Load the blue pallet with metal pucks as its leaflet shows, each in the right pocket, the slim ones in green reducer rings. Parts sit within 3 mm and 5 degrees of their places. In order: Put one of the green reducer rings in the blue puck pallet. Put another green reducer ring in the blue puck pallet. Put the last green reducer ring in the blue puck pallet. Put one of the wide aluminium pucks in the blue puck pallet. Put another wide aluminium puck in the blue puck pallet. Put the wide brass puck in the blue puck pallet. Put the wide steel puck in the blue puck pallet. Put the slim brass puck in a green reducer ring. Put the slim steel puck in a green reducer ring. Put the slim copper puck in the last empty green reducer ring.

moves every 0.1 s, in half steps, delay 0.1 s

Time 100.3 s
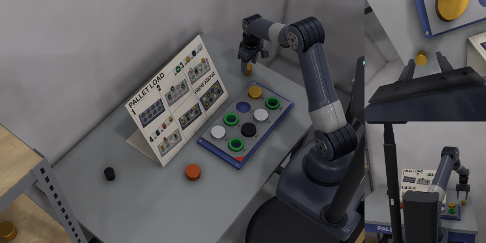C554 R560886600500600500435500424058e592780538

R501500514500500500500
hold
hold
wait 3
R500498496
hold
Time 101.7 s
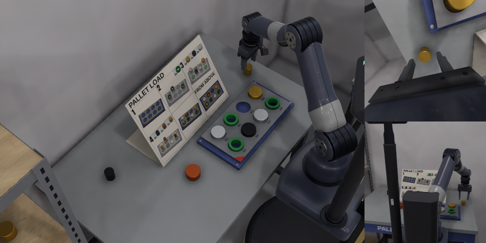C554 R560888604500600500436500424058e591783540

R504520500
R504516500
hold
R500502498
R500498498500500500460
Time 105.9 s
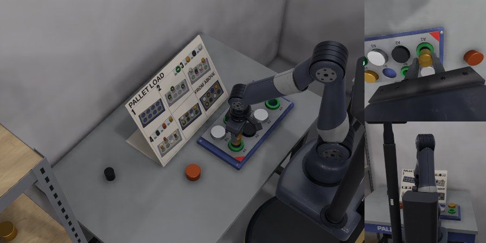C554 R541878508500600500450500413035e597759490

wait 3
R502498502
hold
R502498502
hold
hold
R502502500
R502508500
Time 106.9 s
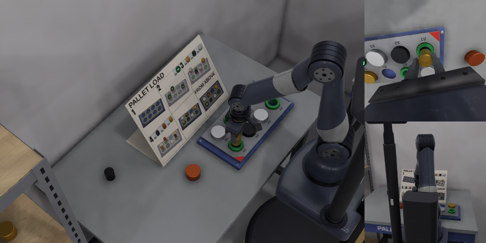C554 R541879508500600500450500413035e597759490

R502510500
R504508500
hold
hold
hold
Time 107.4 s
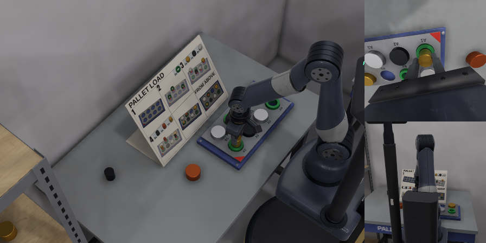C554 R542882508500600500450500413035e595760490

R502498500
R502500502
R500504502
R500506500
R502508500
R502510500
R502510500
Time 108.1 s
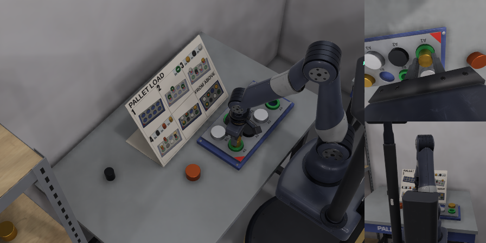C554 R542883508500600500450500413035e593760491

R502512500
R500510502
R500508502
R502506500
R502506500
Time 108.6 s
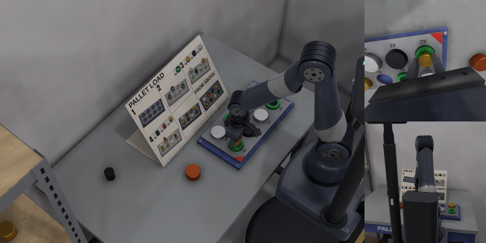C554 R541887508500600500450500413035e590761492

hold
hold
hold
R502500500500500500521
hold
hold
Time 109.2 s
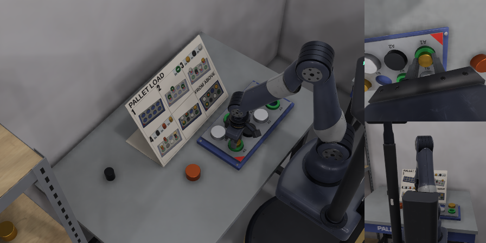C554 R541888508500600500450500413037e589762492

hold
hold
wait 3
R502494500
R502482500e500484500
R500466500e498466500
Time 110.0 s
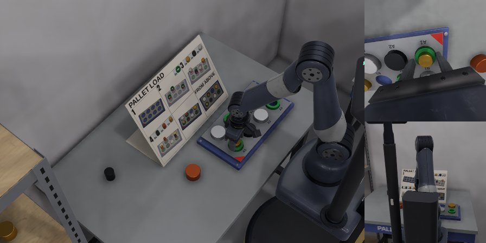C554 R541888508500600500450500413056e589762492

R500454502e502456500
R502450502e506456498
R502452500e506456498
R502456500e502458498
R502460500e498460500
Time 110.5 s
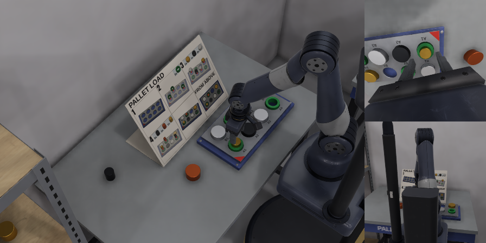C554 R541876508500600500450500413056e591751492

R502468500e492462503
R502484500e488476503
hold
hold
hold
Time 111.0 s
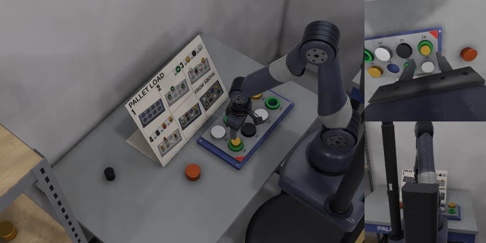C554 R541870508500600500450500413056e589743492

hold
hold
B504504500
B513513500
B524523500
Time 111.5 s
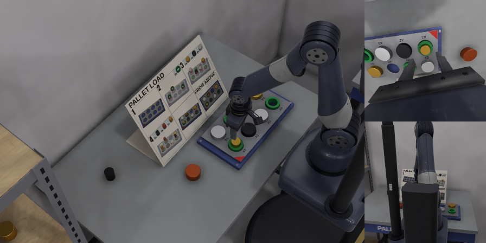C554 R541869508500600500450500413056e588743492

B533531500
B538536500
B541539500
B540539500
B535534500
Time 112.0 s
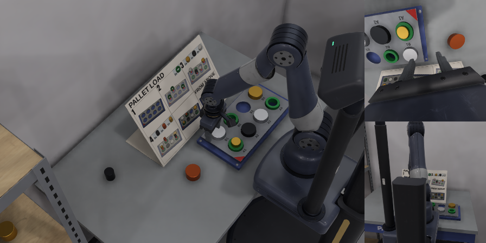C554 R516870506500600500450500413056e564743491

B528527500
B519518500
B509508500
hold
hold
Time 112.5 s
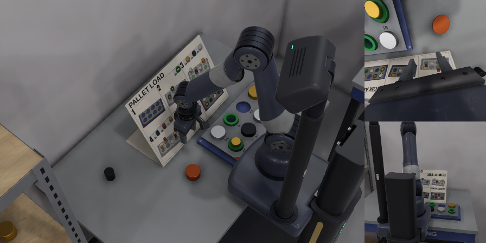C554 R497870505501600500450500413056e545743489

hold
hold
R493500492500500500503
R483502483
R470504470
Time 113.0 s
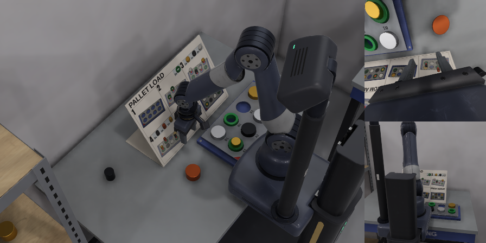C554 R497870504500600500450500414059e545743489

R460506459
R449508451500498500500
R439510444
R434510438500496502500
R432508436498496502500
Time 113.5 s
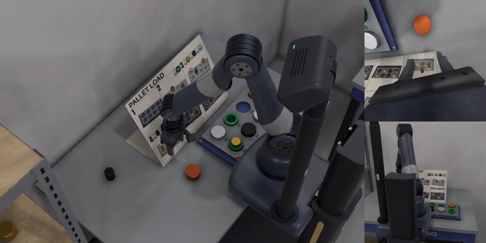C554 R484872493501600501451501413059e536747485

R432508440498496500500
R429512443500496500500
R423516449500496502500
R417518457498494502500
R414520472
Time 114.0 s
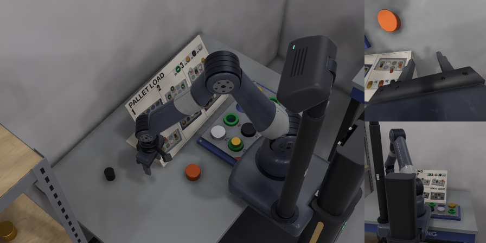C554 R464875476500600501454501411059e522755478

R413520488500496502500
R413522507
R419522521500498502500
R428520529
R440516530
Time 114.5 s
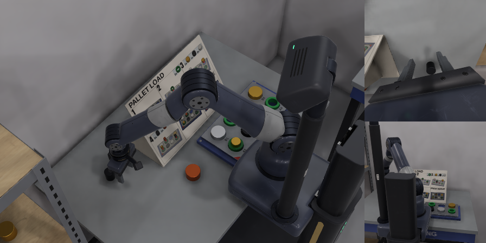C554 R437882475500600501457501410059e503773477

R450514525
R459514521
R469510514
R479506511
R490502505
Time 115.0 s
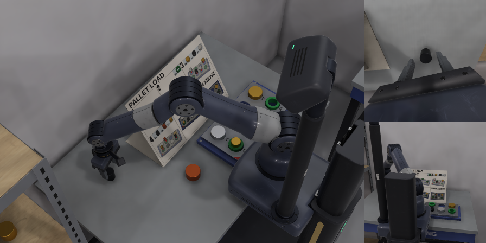C554 R426886481500600500457500410059e497782480

R500500502500500500500
hold
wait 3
R502496500
hold
hold
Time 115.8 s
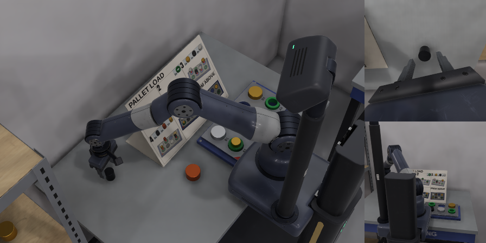C554 R424886481500600500457500410059e497783480

hold
R504506500
R504514500
R504522502
R506524502
R506522502
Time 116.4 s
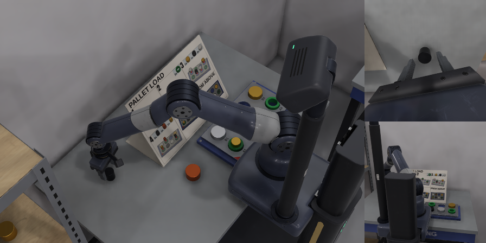C554 R425890482500600500457500410059e496785480

R504514500
R502508500
hold
hold
R504498500500500500460
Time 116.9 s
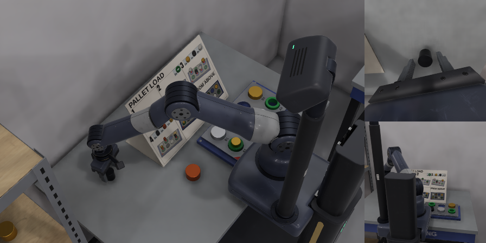C554 R425893482500600500457500410059e495787480

R504498500500500500460
R502498500500500500463
hold
hold
hold
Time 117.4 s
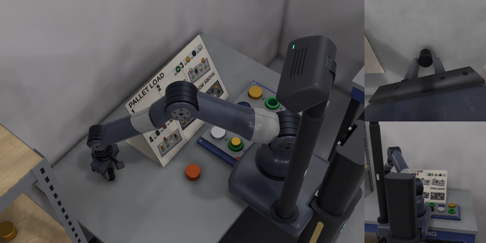C554 R425893482500600500457500410036e495787480

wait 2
R504484500
R504468500
R508450499
R518438495
R543438485
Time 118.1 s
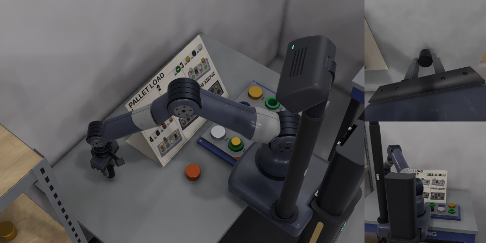C554 R426886481500600500457501410035e497783480

R570448474500502500500
R590460466500504500500
R598470464500504500500
R602476470500506500500
R605478481500506500500
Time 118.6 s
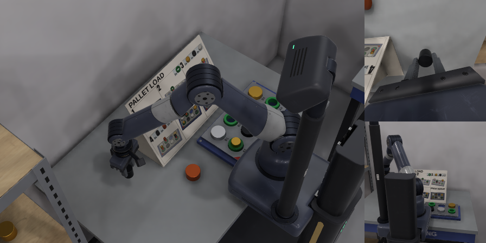C554 R447875473500600501455500411035e511764477

R604482499500506500500
R605486517498508498500
R600488538498508498500
R589490556500508500500
R582496569500510500500
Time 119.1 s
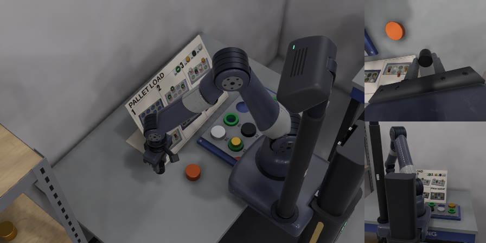C554 R475872477500600500449500414035e529750478

R575498575500510498500
R573498577502508498500
R573498579502508500500
R575498579500510500500
R575496579500510500500
